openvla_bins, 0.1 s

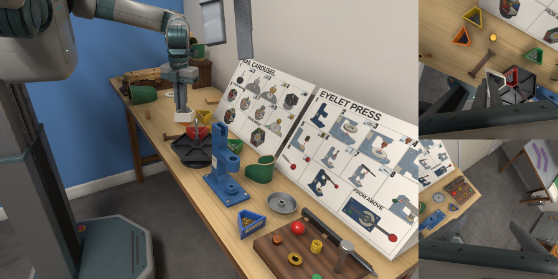R 33 -132 381, 9 99 12, -38 14 -92, 128. L -103 -107 1013, -1 85 52, 89 24 -38, 8. Base. Camera 574, 1 -86 -52

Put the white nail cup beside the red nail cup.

128 128 128 128 128 128 255 126 134 119 128 129 129 1 128 128 128
